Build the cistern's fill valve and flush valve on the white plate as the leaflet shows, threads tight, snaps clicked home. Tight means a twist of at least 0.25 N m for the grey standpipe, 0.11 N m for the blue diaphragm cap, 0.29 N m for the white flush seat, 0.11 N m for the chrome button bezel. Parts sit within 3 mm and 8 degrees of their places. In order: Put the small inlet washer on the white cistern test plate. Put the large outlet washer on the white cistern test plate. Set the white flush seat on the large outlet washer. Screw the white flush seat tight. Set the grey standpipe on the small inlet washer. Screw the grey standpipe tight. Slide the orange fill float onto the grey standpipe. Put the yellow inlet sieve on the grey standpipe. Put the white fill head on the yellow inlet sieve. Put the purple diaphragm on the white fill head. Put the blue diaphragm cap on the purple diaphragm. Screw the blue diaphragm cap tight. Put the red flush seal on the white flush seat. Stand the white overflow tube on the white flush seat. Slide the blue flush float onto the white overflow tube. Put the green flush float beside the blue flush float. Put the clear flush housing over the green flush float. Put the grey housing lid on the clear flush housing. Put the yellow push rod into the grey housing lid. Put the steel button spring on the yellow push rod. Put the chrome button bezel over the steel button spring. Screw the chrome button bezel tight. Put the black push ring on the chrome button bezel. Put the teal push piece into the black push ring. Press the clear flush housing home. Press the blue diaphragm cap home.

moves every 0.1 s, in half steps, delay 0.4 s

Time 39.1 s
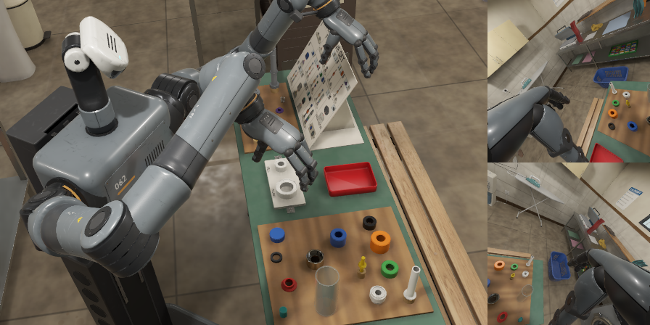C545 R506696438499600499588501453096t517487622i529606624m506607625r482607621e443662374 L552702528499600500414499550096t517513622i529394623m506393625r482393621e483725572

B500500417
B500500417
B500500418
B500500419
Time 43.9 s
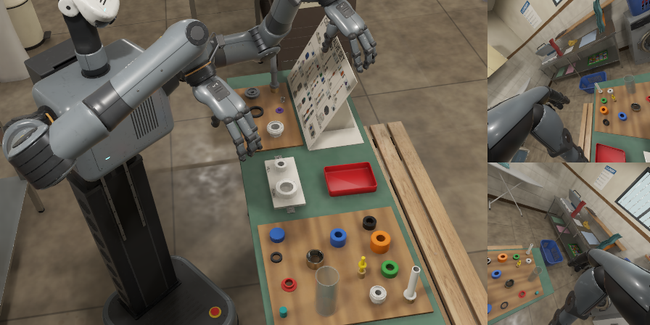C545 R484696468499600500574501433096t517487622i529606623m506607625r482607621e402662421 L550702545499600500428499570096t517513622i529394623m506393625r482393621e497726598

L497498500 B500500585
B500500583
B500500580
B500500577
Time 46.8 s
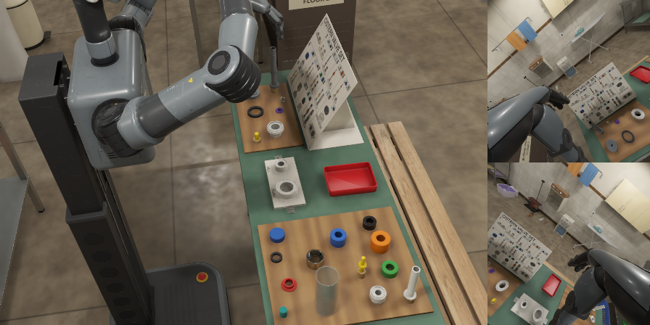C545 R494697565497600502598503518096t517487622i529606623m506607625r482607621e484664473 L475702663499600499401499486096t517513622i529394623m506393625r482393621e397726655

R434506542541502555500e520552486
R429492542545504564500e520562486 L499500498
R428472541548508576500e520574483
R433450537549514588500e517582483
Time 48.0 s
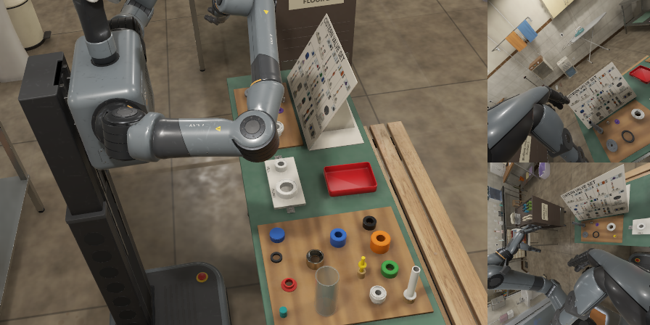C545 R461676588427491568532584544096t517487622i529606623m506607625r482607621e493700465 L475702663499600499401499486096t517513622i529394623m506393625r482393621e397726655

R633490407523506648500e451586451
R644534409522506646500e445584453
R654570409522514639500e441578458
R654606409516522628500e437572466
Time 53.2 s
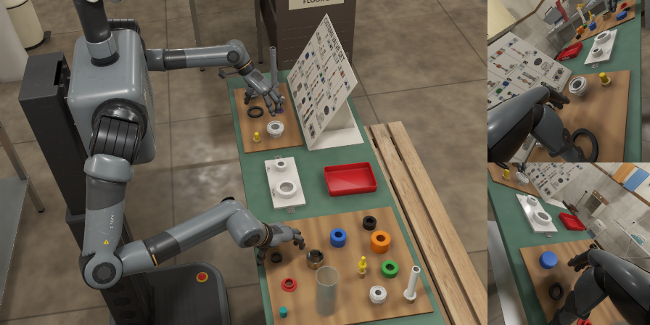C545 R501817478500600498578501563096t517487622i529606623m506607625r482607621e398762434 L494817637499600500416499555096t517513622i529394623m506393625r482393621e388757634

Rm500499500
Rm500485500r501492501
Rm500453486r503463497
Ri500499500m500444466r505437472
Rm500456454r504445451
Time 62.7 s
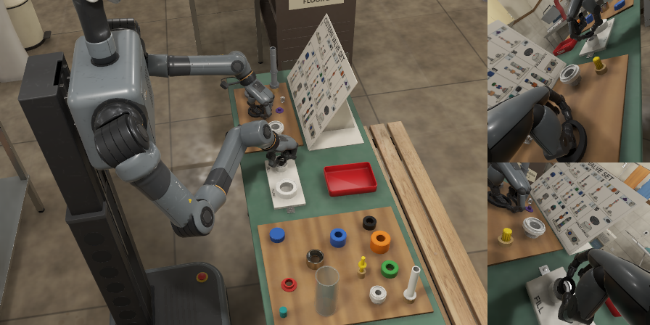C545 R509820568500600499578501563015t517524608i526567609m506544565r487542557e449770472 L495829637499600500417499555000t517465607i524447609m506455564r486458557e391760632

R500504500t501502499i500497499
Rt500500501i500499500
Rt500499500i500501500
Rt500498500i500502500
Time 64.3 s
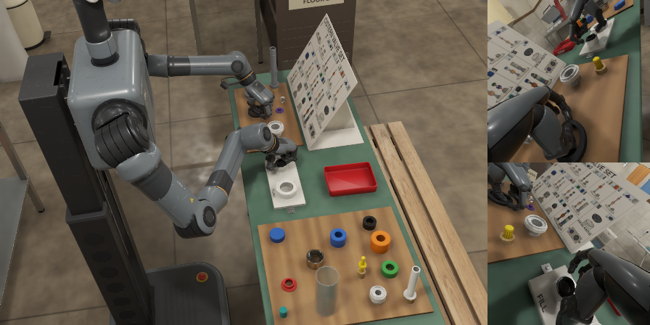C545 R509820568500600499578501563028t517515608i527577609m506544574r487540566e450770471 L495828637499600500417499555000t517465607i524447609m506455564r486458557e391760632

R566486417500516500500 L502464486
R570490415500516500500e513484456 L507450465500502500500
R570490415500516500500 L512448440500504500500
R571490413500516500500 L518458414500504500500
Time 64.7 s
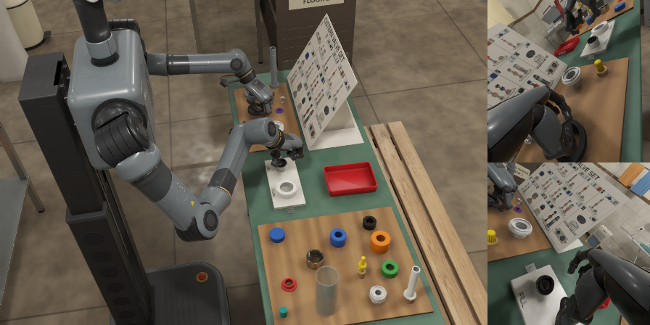C545 R517811557499600499582501557028t517516608i527577609m506544575r487540567e452768465 L494825637499600500417499555000t517465607i524447609m506455564r486458557e390759632

R570492412500514500500 L524470395500506500500
R570492415499514498500 L527482388500506500500
R568492416499516498500 L527490388499504498500e526528467
R568492416500516500500 L525492390499504498500e528530463
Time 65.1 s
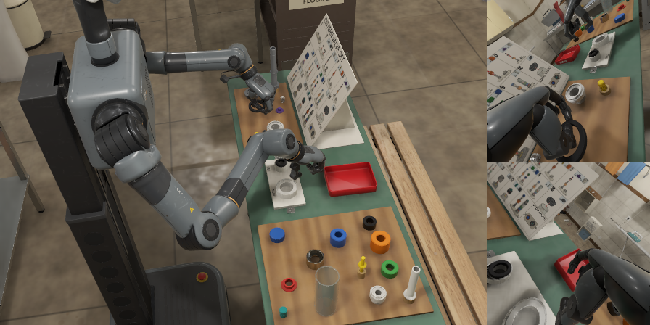C545 R532809539499600499588502547028t517516608i527577609m506544575r487540567e454765456 L497815625499600500418499557000t517465607i524447609m506455564r486458557e389759632

R566492417500516500500 L522492389500506500500e534528464
R566492417499516498500 L524490388500506500500
R568492416499516498500 L526488391499504498500
R568494413500516500500 L526486394499504498500
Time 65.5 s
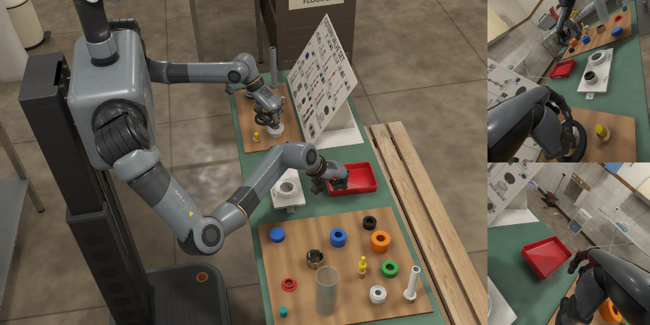C545 R545807522499600499593501538028t517516608i527577609m506544575r487540567e456762452 L502812604499600500420499560000t517465607i524447609m506455564r486458557e393763628

R567494414500514500500 L523486393500506500500
R565498418499514498500 L522488392500506500500
R553508433500512497500 L522490389500504500500
R535522453500510497500 L524494388499504498500
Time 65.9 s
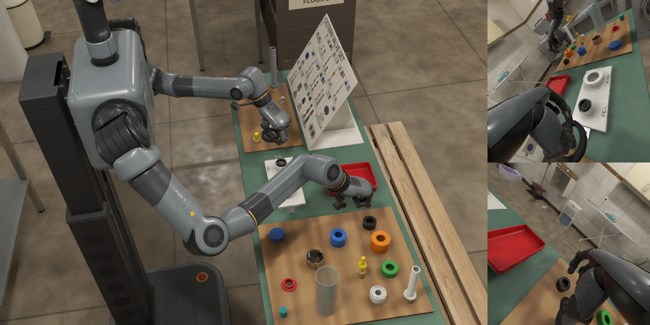C545 R559806504499600499596501527028t517516608i527577609m506544575r487540567e459758448 L507810580500600500422500562000t517465607i524447609m506455564r486458557e401769620

R520522473499506498500 L525508392499506498500e548510439
R508512490 L524528402
L519542426500504500500
R498500501 L511548460
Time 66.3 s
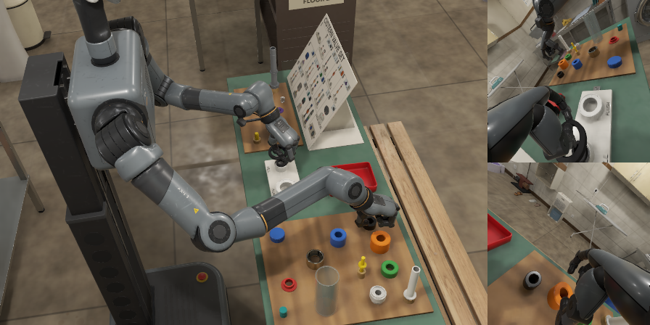C545 R572807487499600499599501517028t517516608i527577609m506544575r487540567e465754448 L513808553499600500425499566000t517465607i524447609m506455564r486458557e415773608

L504538485499502498500
L499520498
hold
hold
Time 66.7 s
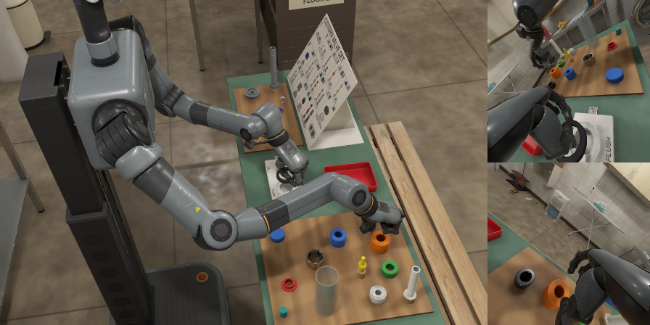C545 R573809485500600499599501516028t517516608i527577609m506544575r487540567e465753449 L516814538499600501427499568000t517465607i524447609m506455564r486458557e421774599

L500498500
hold
hold
Rt500499503i500503505m500500504
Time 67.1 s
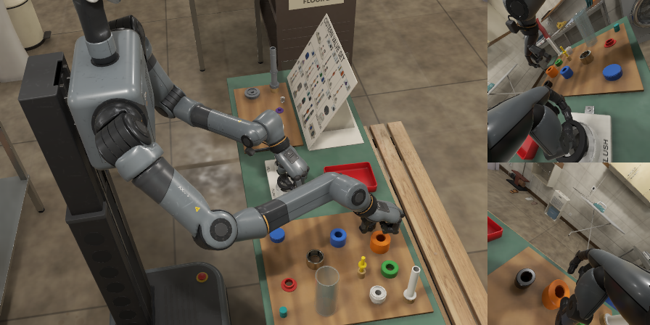C545 R573809486500600499599500516028t517516608i527577609m506544575r487540567e465753449 L517818537500600500427500568000t517465607i524447609m506455564r486458557e421774598

Rt499492511i501512513m500505522
Rt499481514i502523514m500529543
Rt500474510i502525508m500552543
Rt501481504i501516502m500553527
Rt501490500m500538508 L500500500
Rt500496499m500519500
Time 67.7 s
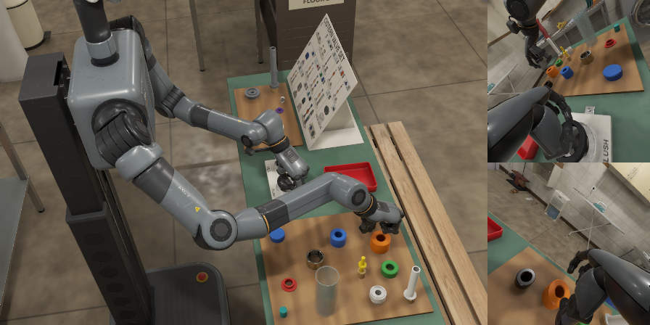C545 R573809486500600499599501516037t517511615i527585619m506545588r487540567e465754449 L517818537500600500427500568000t517465607i524447609m506455564r486458557e421774598

hold
hold
hold
hold
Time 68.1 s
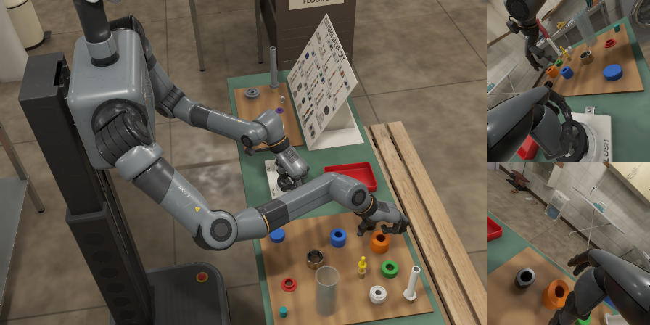C545 R573809486500600499599501516096t517489622i529606624m506602625r487540567e465753449 L517818537500600500427500568000t517465607i524447609m506455564r486458557e421774598

hold
L497506500493500497500
L497514500488500494500
L496518501489500495500
L497518500
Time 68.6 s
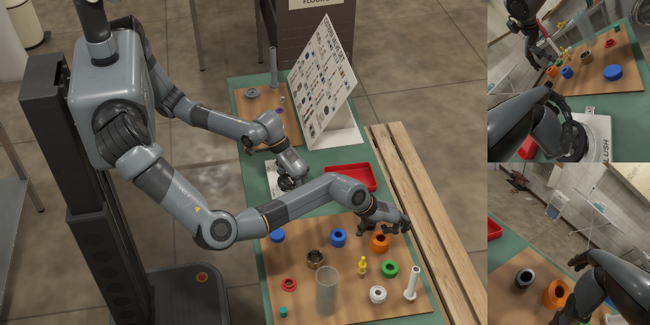C545 R573809486500600499599501516096t517487622i529606624m506607624r487540567e465753449 L517818537500600500427500568000t517465607i524447609m506455564r486458557e421774598

L499512498
hold
hold
hold
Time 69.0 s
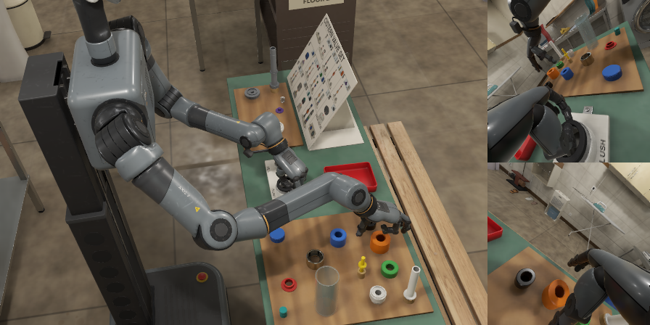C545 R573809486500600499599501516096t517487622i529606624m506607624r487540567e465754449 L516821537502600494427506568000t517465607i524447609m506455564r486458557e418774598

hold
hold
hold
hold
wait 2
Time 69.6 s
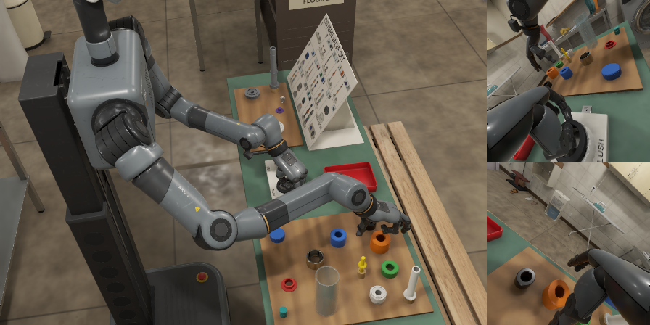C545 R573809486500600499599501516096t517487622i529606624m506607624r487540567e465753449 L516822536502600494427506568000t517465607i524447609m506455564r486458557e418774598

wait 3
Li500505497
Lt500499500i500502499
Lt500501500i500499500
hold
Lt500502500i500498500
Lt500502500i500498500
Lt500504500i500496500
Lt500507500i501489500m500501505r500501504
Lt501505500i501491500m500502507r500502506
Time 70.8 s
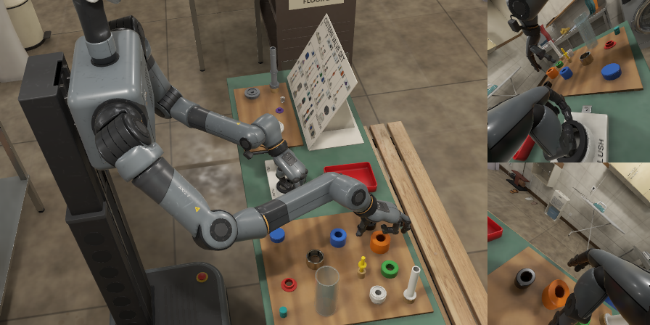C545 R573809486500600499599501516096t517487622i529606624m506607624r487540567e465754449 L516822536502600494427506568000t517467607i525446609m506455564r486458557e418774598

Lt501502500m500502507r500502507
Lm500500506r500501505
L500486500m500499504r500500504
L500466500m500499503
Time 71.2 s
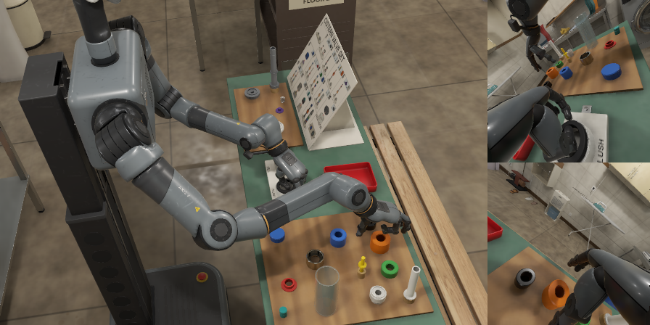C545 R573809486500600499599501516096t517487622i529606624m506607624r487540567e465754449 L516822536502600494427506568006t517471607i525441609m506455564r487458557e418774598

L499454513500498500500
L496450529500494500500m500500501r500500501
L491460557501492502500
L488476587503488500500
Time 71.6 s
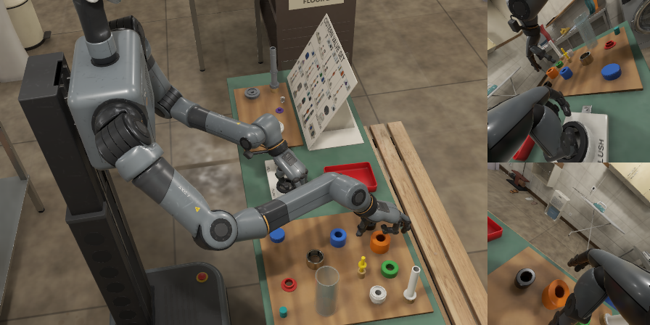C545 R573809486500600499599501516096t517487622i529606624m506607624r487540567e465754449 L516821536502600494427506568010t518473607i526435609m506456573r487460565e418774598

L485486601503486500500
R500500503 L483490605502486503500
R500500500 L484490602502488503500e462492536
L484488602502488503500
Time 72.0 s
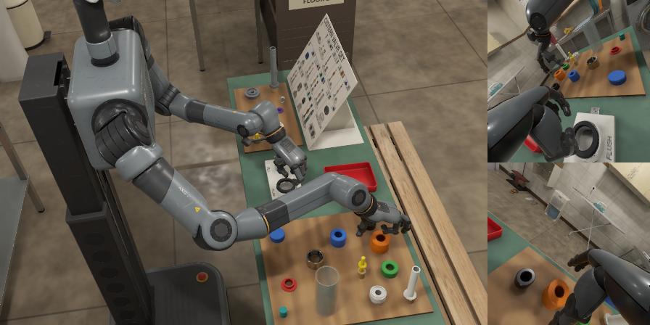C545 R573809485500600499599501516096t517487622i529606624m506607624r487540567e465753449 L515811545502600494424506565010t518473607i526435609m506456575r487460567e414774605

L484488602502486503500
L486490602504486502500
L486492602504488502500
L485492604502488503500
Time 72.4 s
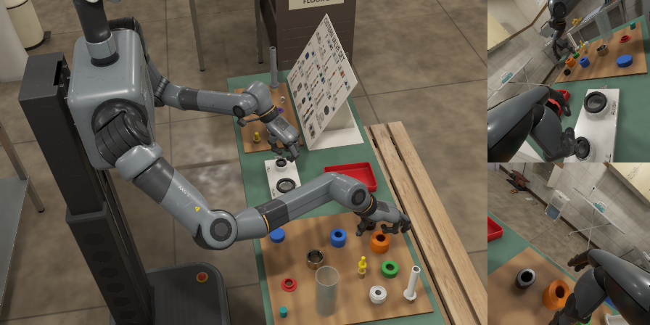C545 R573809486500600499599501516096t517487622i529606624m506607624r487540567e465754449 L512809565502600496418504558010t518473607i526435609m506456575r487460567e407772611

L487494600502486503500
L491500595502486503500
L492512576501490502500
L494524551501492502500
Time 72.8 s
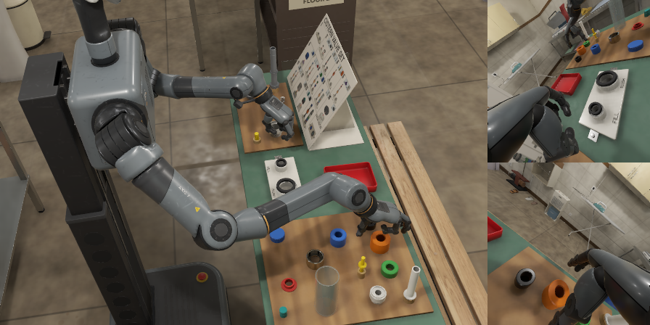C545 R573809486500600499599500516096t517487622i529606624m506607624r487540567e465754449 L509806587501600498413502549010t518473607i526435609m506456575r487460567e400769620

L497522527
L500508510
hold
hold
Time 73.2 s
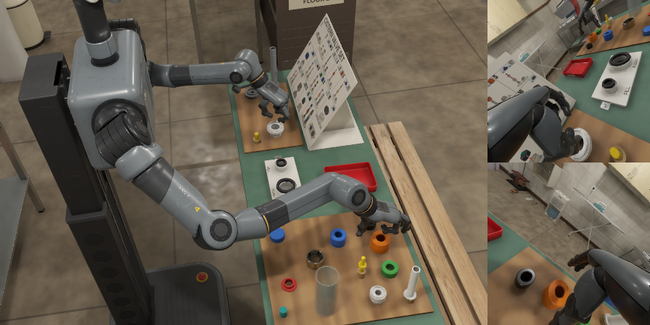C545 R573809486500600499599500516096t517487622i529606624m506607624r487540567e465754449 L507807607499600499409500541010t518473607i526435609m506456575r487460567e396765625

hold
hold
hold
hold
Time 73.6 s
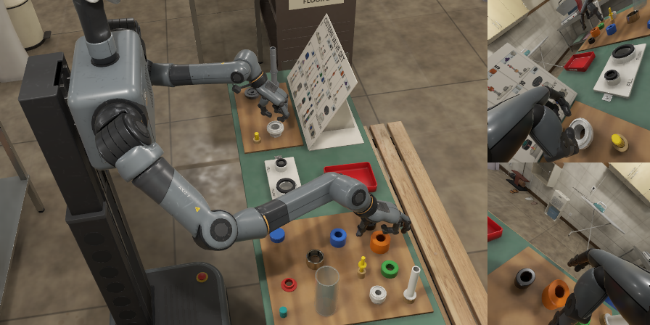C545 R573809486500600499599501516096t517487622i529606624m506607624r487540567e465754449 L506809611499600499408499539010t518473607i526435609m506456575r487460567e395765626

hold
Lt499503504i500495506m500500504
Lt499513512i501483514m500495522
Lt499526516i503468515m500471543
Lt500531511i503468508m500448543
Lt500528503i502476500m500447527
Lm500462508
Lm500481500
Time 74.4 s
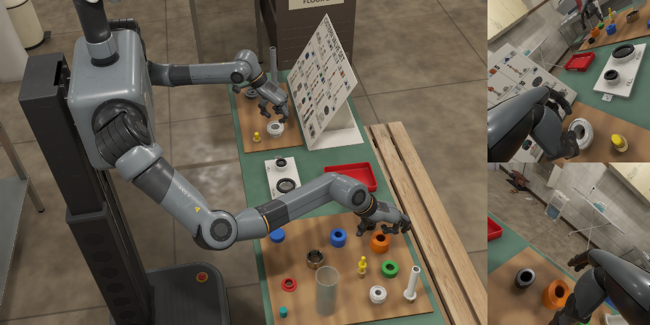C545 R573809486500600499599501516096t517487622i529606624m506607624r487540567e465754449 L506809611499600499408499539034t517485619i527417623m506451598r487460567e395765626

Li500499500
Lm500497500
hold
hold
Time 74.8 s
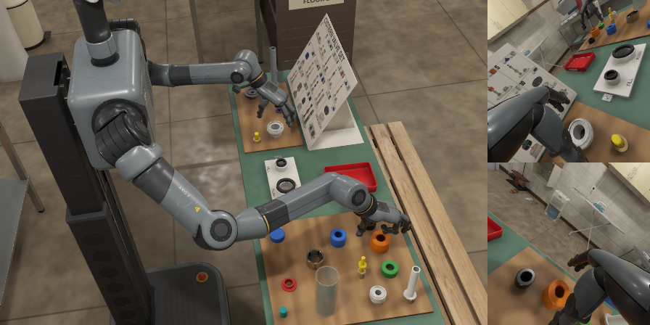C545 R573809486500600499599501516096t517487622i529606624m506607624r487540567e465754449 L506809611499600499408499539096t516512622i529394623m506396625r487460567e395765626

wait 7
L498524504502500499500t501498501i500502501m500502500
L496548508t500493502i499507502m500507500
L496550505t500489502i499511501m500512500
L498538501t500492501i499507501m500511500
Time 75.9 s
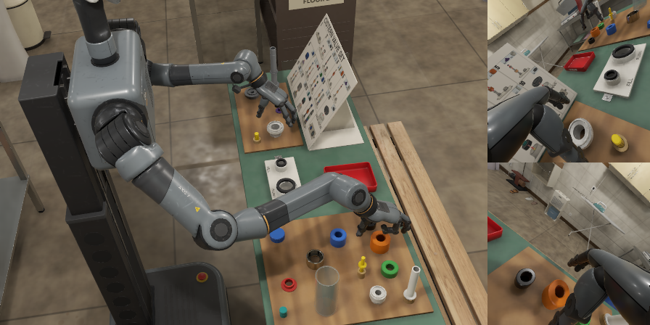C545 R573809486500600499599501516096t517487622i529606624m506607624r487540567e465754449 L506809611499600499408499539096t516513622i529394623m506393625r487460567e395765626

L498522501t500495500i500503500m500505500
Lt500499500m500500499
Lt500497501i500503500m500502500r500500499
L500498500t500499500i500501500m500501500r500500501
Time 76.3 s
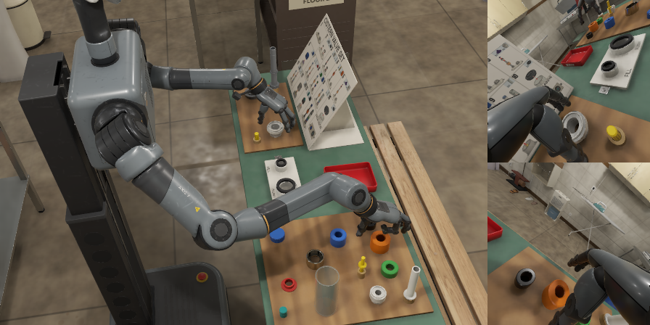C545 R573809486500600499599501516096t517487622i529606624m506607624r487540567e465754449 L506818612499600500408499540085t517504624i528403625m506402625r487460567e394766624

Lt500498500i500499500m500502500r500501500
Lt500491500i500502500m500505500r500500498
Lt500484501i500507501m500509500r500500497
Lt500502500i500499500m500500501r500499500
Lt500507499i500499499m500496500r500500502
Lm500494500
